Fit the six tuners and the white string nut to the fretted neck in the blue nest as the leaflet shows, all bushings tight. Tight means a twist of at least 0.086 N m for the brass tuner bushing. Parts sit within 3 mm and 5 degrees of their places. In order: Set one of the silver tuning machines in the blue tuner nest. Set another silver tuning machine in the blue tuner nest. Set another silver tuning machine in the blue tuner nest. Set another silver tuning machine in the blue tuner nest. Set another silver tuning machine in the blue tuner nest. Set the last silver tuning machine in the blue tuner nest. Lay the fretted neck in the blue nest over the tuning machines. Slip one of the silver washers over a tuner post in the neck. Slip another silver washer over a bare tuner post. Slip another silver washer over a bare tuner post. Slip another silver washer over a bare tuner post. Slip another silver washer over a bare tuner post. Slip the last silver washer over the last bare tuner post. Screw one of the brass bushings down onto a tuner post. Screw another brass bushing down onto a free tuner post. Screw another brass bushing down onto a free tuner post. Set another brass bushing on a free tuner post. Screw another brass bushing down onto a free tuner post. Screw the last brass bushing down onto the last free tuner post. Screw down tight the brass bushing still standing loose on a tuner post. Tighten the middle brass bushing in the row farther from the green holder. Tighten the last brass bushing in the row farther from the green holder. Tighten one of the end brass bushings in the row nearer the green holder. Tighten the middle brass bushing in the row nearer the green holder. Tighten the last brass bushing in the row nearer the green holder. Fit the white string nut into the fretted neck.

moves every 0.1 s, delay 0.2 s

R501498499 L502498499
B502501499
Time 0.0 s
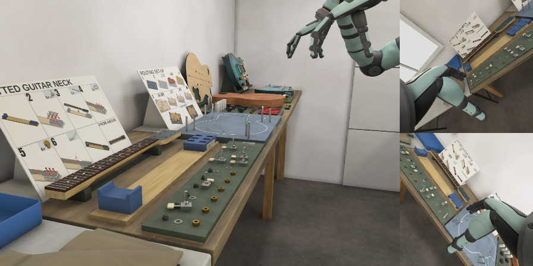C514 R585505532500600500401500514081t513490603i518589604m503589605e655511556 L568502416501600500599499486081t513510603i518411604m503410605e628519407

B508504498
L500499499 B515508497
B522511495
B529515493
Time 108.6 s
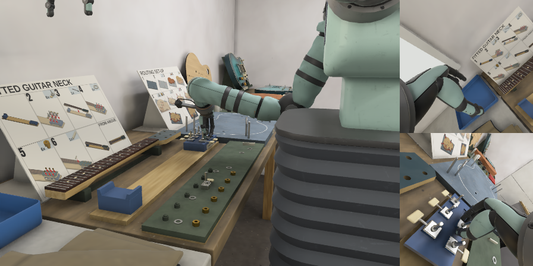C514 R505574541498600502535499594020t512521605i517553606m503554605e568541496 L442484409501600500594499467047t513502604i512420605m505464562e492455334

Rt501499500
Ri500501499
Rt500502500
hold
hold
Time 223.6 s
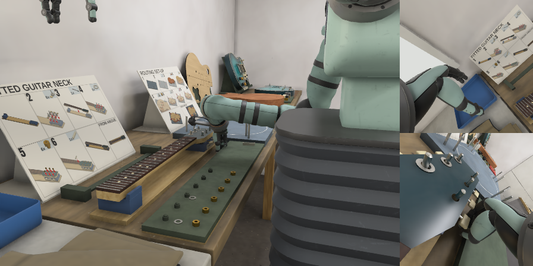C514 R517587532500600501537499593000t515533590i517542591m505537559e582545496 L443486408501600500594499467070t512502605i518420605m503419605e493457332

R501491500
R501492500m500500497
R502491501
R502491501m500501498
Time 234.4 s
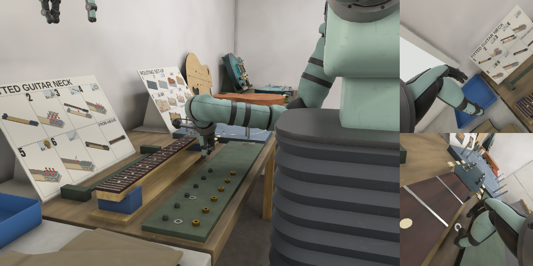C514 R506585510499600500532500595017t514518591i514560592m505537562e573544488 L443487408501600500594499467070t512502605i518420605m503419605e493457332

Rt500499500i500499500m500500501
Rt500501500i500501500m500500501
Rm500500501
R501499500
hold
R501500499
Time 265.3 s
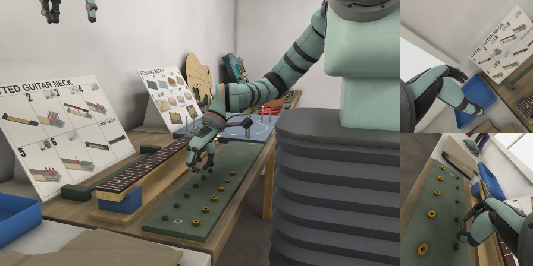C514 R501574452500600499422499438005t515526590i515549592m506537554e564525528 L443487408501600500594499467070t512502605i518420605m503419605e493457332

R512495542
R512495541500501500500
R512495542
R512495542500501499500t500503499i500497499
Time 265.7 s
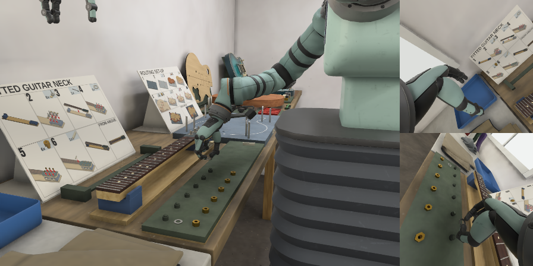C514 R505572471499600499421499438005t515526590i515548592m506537554e574517542 L443486408501600500594499467070t512502605i518420605m503419605e493457332

R511494542t500502500i500498500
R511494541t500503502i500498502m499499509
R512494541500501500500t500503502i500498502
R512494541t500504501i500498501
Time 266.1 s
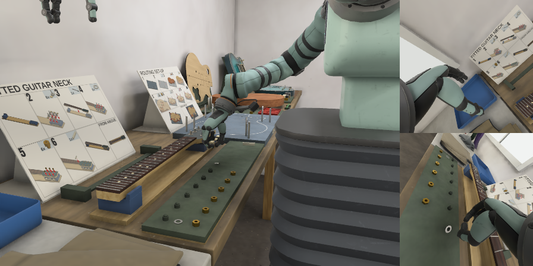C514 R510570490500600499420499439000t515529589i516544590m506537554e584505552 L443486408501600500594499467070t512502605i518420605m503419605e493457332

R510494540t500505500
R509495540t500505500
R506495538t500500499i500498499
R504495536501501500500t500502498i501496497m500500499
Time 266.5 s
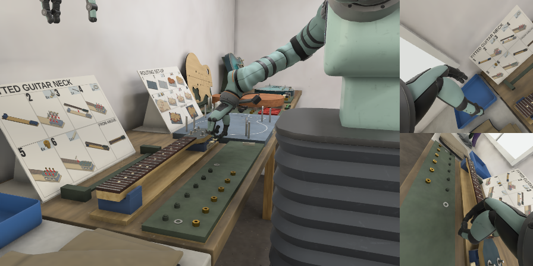C514 R515568508500600499420499440000t515533591i516543592m505536562e592493558 L443486409501600500594499467070t512502605i518420605m503419605e493457332

R502496534t500503498i501495497m500500497
R498497532t501504498
R496497530500500500500m500500497
R494497528m500500497
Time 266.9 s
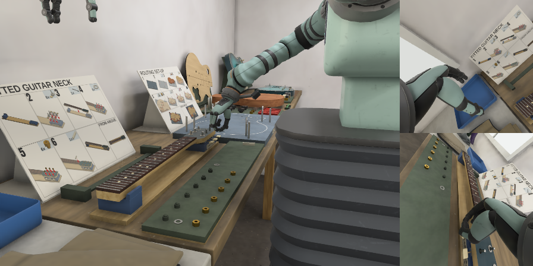C514 R515566526500600499419499441000t514534590i516542591m505536560e594486560 L443486409501600500594499467070t512502605i518420605m503419605e493457332

R493498526
R493499525m500500497
R493499523
R493499520m500500498
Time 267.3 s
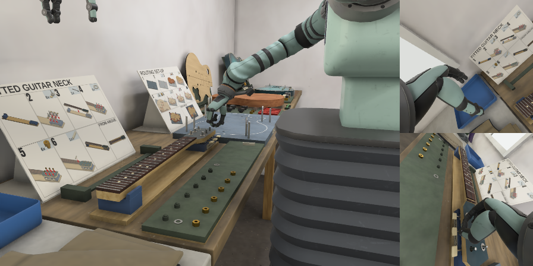C514 R512566537500600499419499441000t515533590i516542591m505536557e594487559 L443486409501600500594499467070t512502605i518420605m503419605e493457332

R494499517m500501498
R495500514
R496500511
R498500507
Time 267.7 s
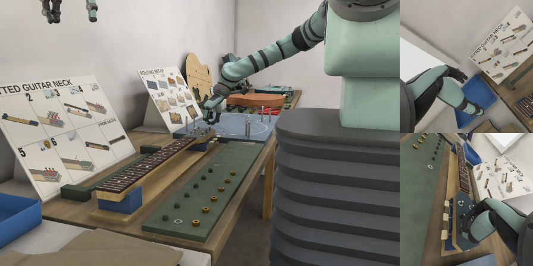C514 R509566546500600499419499441000t515533590i516542591m505537555e592490559 L443486409501600500594499467070t512502605i518420605m503419605e493457332

R499500504
R500500502
hold
R500499499
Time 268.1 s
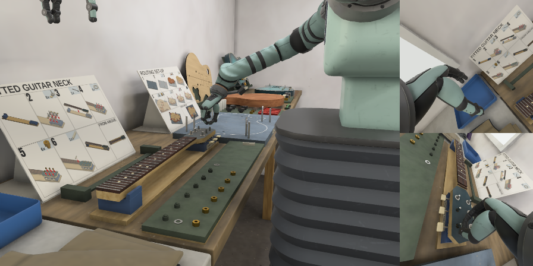C514 R508567549500600499419499441000t515533590i516542591m505537554e591491558 L443486409501600500594499467070t512502605i518420605m503419605e493457332

hold
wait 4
R501499498
hold
hold
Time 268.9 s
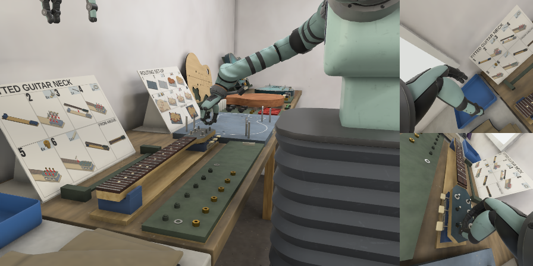C514 R508568549500600499419499441000t515533590i516542591m505537554e591491558 L443486409501600500594499467070t512502605i518420605m503419605e493457332

hold
R501497498i501497498
R501496496t500501499i500500499m500500502
R501495492500501500500t500497500i499506500m500499506
R501495487500502500500t500498500i499505500m500499507
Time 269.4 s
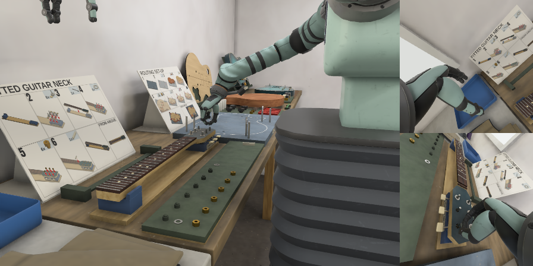C514 R508567548500600499419499441000t515533590i517542591m505537555e591491558 L443486409501600500594499467070t512502605i518420605m503419605e493457332

R502495479500504500500t500493501i499509501m500498504
R503495473500506500500t500498501i499503501m500500502e499489503
R503496469500507500500t500493500i499507500m500501502e497488503
R502497465500507500500t500498500i500502500m500501501
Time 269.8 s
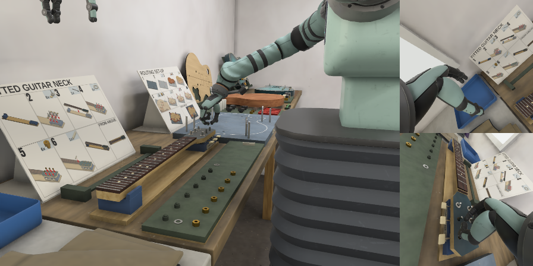C514 R508566540500600500416500446001t515529591i515550592m505536561e591487559 L443486409501600500594499467070t512502605i518420605m503419605e493457332

R503498463500508500500t499493500i499507500m500501501
R503499461499508500500t500497500i500502500
R503501462499508500500t499494501i499506500
R502503463500508500500t500498500i500502500
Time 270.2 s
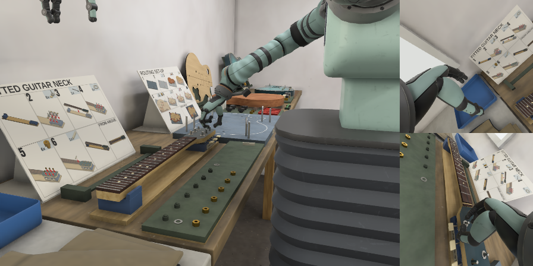C514 R509565524500600500410500456010t514524591i515555592m505537562e590486559 L443486409501600500594499467070t512502605i518420605m503419605e493457332

R503505463500508500500t500497500i500503500
R503506464500508500500i500502500
R502506465500508501500
R503507465500508501500
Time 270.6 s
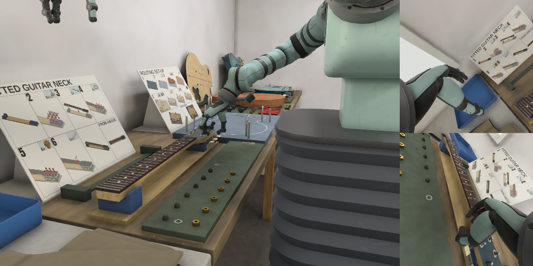C514 R510568506500600499405500469015t514520591i514559592m505537562e589498556 L443486409501600500594499467070t512502605i518420605m503419605e493457332

R503507466500508500500
R503507467500507500500
R502509472500506500500
R502511478500504500500
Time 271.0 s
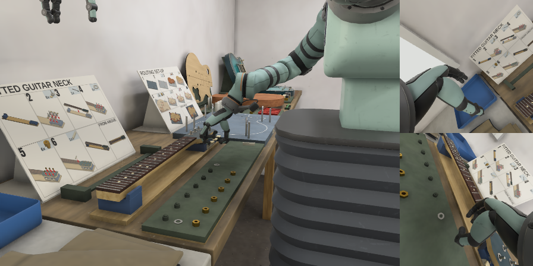C514 R511572493500600499402500479016t514520591i514560592m505537562e587513548 L443486408501600500594499467070t512502605i518420605m503419605e493457332

R502513486500502500500
R501513492500502500500
R501512496
R502510499
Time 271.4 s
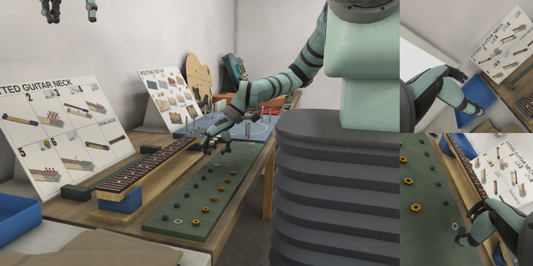C514 R511578486500600499401500484016t514520591i514560592m505537562e586521542 L443486408501600500594499467070t512502605i518420605m503419605e493457332

R502506500
R501503500
hold
hold
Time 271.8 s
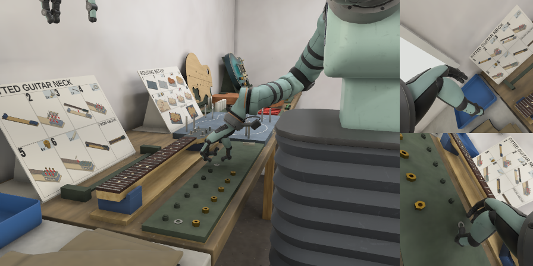C514 R511581486500600499401500484016t514520591i514560592m505537562e587523541 L443486408501600500594499467070t512502605i518420605m503419605e493457332

hold
hold
hold
R501499501
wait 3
R501500500
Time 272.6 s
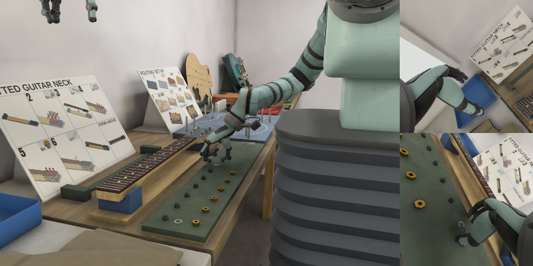C514 R511581486500600499401500484016t514520591i514560592m505537562e587523541 L443486408501600500594499467070t512502605i518420605m503419605e493457332

R501500501
R501501501
R501502501
R501503501
R501503500
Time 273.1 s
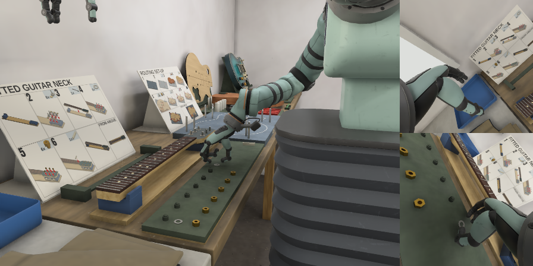C514 R511582486500600499401500484016t514520591i514560592m505537562e587523541 L443486408501600500594499467070t512502605i518420605m503419605e493457332

R501502500
hold
hold
Rt500503500i500497500
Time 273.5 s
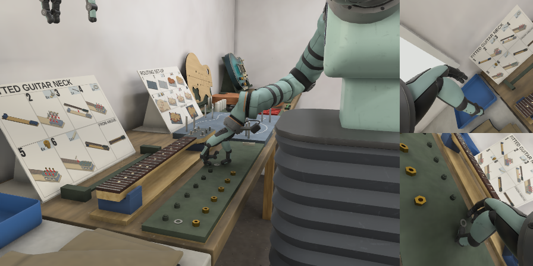C514 R511584486500600499401500484016t514520591i514560592m505537562e588523540 L443486408501600500594499467070t512502605i518420605m503419605e493457332

Rt500505500i500495500
Ri500495500
Ri500495500
Ri501495500
Rt500501500i500495500
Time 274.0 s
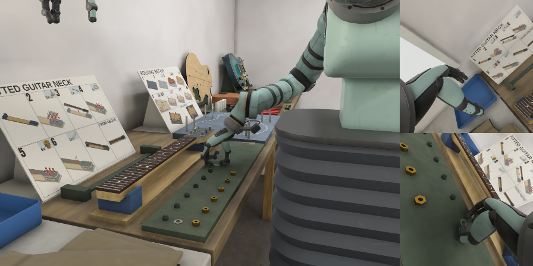C514 R511584486500600499401500484009t514525591i515555592m505537562e588523540 L443486408501600500594499467070t512502605i518420605m503419605e493457332

Rt501502500i501495500
R501499500t500503500i500495500
Ri500495500
Rt500500499i500498499
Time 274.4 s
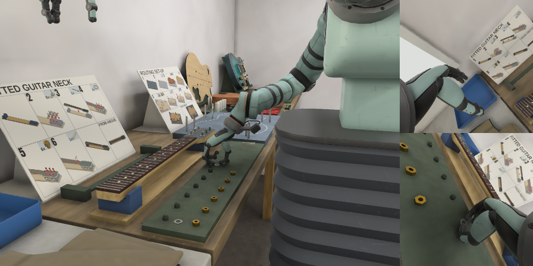C514 R511584486500600499401500484005t515526591i515550592m505537562e588523540 L443486408501600500594499467070t512502605i518420605m503419605e493457332

Rt501503497i501496497m500500498
Ri501497497m500500497
Rt501506498i501495498
Rm500500497
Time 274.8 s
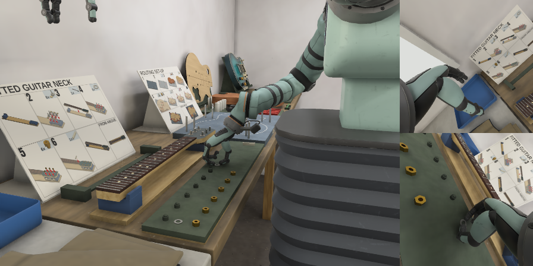C514 R511584486500600499401500484005t515525591i515549592m505537561e588523540 L443487408501600500594499467070t512502605i518420605m503419605e493457332

hold
Rt501505498m500500497
hold
hold
R501498500m500500498
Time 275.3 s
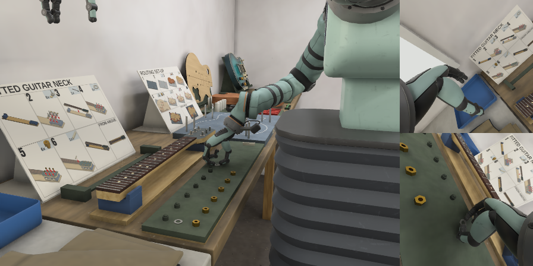C514 R511584486500600499401500484005t515525591i515549592m505537557e588523540 L443486408501600500594499467070t512502605i518420605m503419605e493457332

R501496499
R501493499
R501492500
R501491501
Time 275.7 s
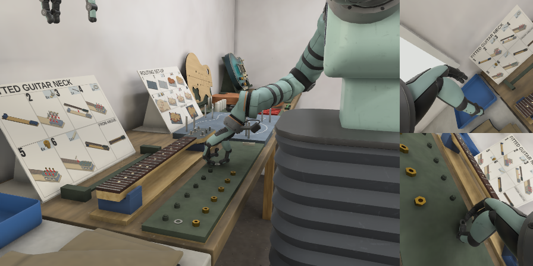C514 R511582486500600499401500484005t515525591i515549592m505537555e587523541 L443486408501600500594499467070t512502605i518420605m503419605e493457332

R501490500
R501490500
R501490500
hold
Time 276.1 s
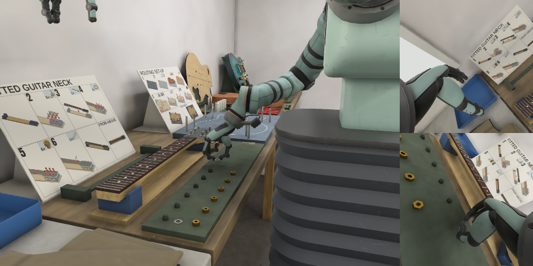C514 R511579486500600499401500484005t515525591i515549592m505537555e587522542 L443486408501600500594499467070t512502605i518420605m503419605e493457332

hold
hold
R501498501
R502498502
R502497504
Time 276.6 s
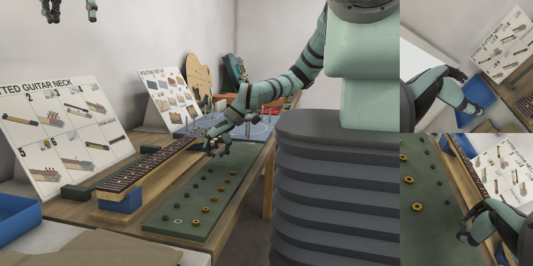C514 R511577487500600499401500484005t515525591i515549592m505537555e587521542 L443486408501600500594499467070t512502605i518420605m503419605e493457332

R502497506
R503497508
R504496510
R504495513
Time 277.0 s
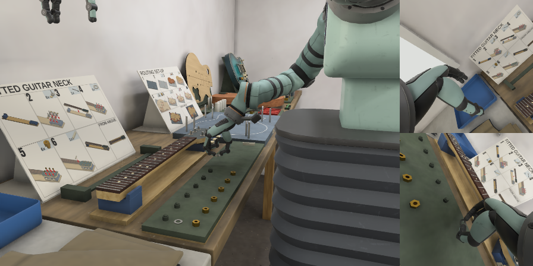C514 R512577489500600499401500484005t515525591i515549592m505537555e588519544 L443486408501600500594499467070t512502605i518420605m503419605e493457332

R504495515
R505496516
R505496517
R504495517
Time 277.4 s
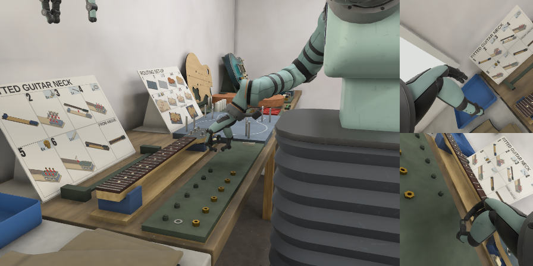C514 R514575496500600499401500484005t515525591i515549592m505537555e591515548 L443486408501600500594499467070t512502605i518420605m503419605e493457332

R504494517
R504494517
R504494517
R505494518e505482508
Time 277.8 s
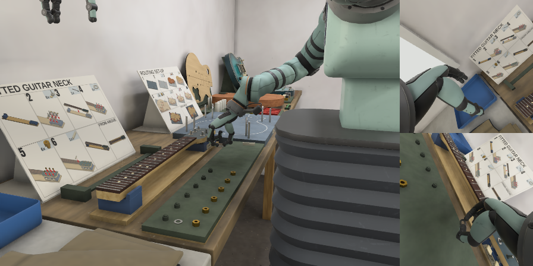C514 R515573504500600499401500484005t515525591i515549592m505537555e595509552 L443486408501600500594499467070t512502605i518420605m503419605e493457332

R505494517
R505494517
R505495517
R505495517
